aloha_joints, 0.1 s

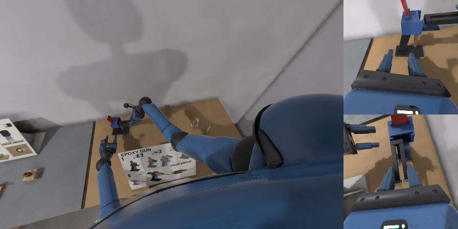R joints -16 30 64 30 -75 120, 627 56 160, 17 55 -82, 96 -28 0, 35. L joints 8 -5 84 48 -20 109, 586 224 102, 90 -14 -41, -27 -92 -28, 42. Torso joints 811. Base. Camera 96 -28 905, 52 -22 -82, -39 -92 0
[0.131, -0.095, 1.472, 0.840, -0.353, 1.906, 0.45, -0.283, 0.520, 1.119, 0.525, -1.311, 2.086, 0.37, 0.811, 0.000, 0.000, 0.000]

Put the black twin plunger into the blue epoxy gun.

[0.109, -0.043, 1.396, 0.872, -0.326, 1.875, 0.45, -0.283, 0.519, 1.120, 0.525, -1.311, 2.086, 0.01, 0.811, 0.000, 0.000, -0.001]
